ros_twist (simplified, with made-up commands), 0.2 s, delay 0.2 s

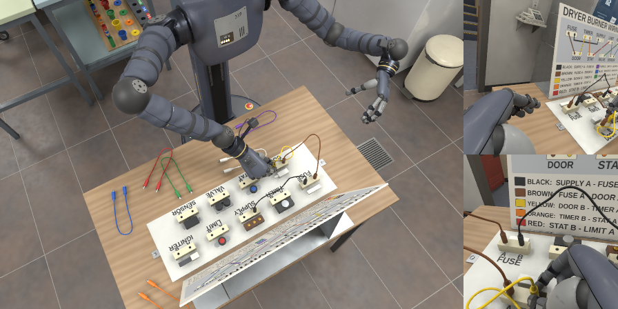R 545 -100 45, 3 61 -79, 100 -9 -3, 0, tips 16 36 124, 16 56 126, 6 45 63, -10 43 56, -22 42 51. L 538 236 140, -15 -79 -59, -96 25 -9, 96, tips 15 12 123, 21 -106 124, 4 -106 125, -13 -107 122, -28 -104 102. Camera 941 -442 1131, -42 20 -89, 51 86 -4

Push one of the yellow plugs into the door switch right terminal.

right_twist: {linear: {x: -0.003, y: 0.003, z: 0.019}, angular: {x: 0.00, y: 0.00, z: 0.00}}
right_gripper: {position: 0.000}
right_thumb: {thumb_x: 0.000, thumb_y: 0.000, thumb_z: 0.000}
right_index: {index_x: 0.000, index_y: 0.000, index_z: 0.000}
right_middle: {middle_x: 0.000, middle_y: 0.000, middle_z: 0.000}
right_ring: {ring_x: 0.000, ring_y: 0.000, ring_z: 0.000}
right_little: {little_x: 0.000, little_y: 0.000, little_z: 0.000}
left_twist: {linear: {x: 0.000, y: 0.000, z: 0.000}, angular: {x: 0.00, y: 0.00, z: 0.00}}
left_gripper: {position: 0.096}
left_thumb: {thumb_x: 0.000, thumb_y: 0.000, thumb_z: 0.000}
left_index: {index_x: 0.000, index_y: 0.000, index_z: 0.000}
left_middle: {middle_x: 0.000, middle_y: 0.000, middle_z: 0.000}
left_ring: {ring_x: 0.000, ring_y: 0.000, ring_z: 0.000}
left_little: {little_x: 0.000, little_y: 0.000, little_z: 0.000}
